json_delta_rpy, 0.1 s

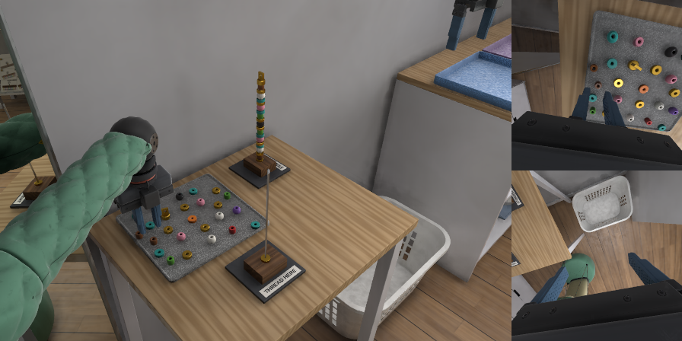R 594 -440 363, 0 0 -100, 0 -100 0, 110. L 778 298 66, -1 0 -100, 0 -100 0, 25. Base. Camera 106 528 712, 64 -49 -60, -60 -80 1

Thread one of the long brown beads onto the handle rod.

{"left": {"position": {"x": -0.1, "y": -0.9, "z": -6.7}}}
